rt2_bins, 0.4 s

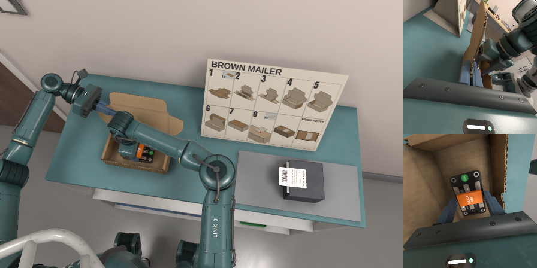R 471 67 43, 0 0 -100, -100 4 0, 63. L 561 144 127, -17 -93 -33, -93 4 38, 2. Base. Camera 194 -191 938, 38 5 -93, 14 -99 0

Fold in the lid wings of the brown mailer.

0 126 100 176 160 125 126 162 128 128 128 128 127 128 255 128 128 128
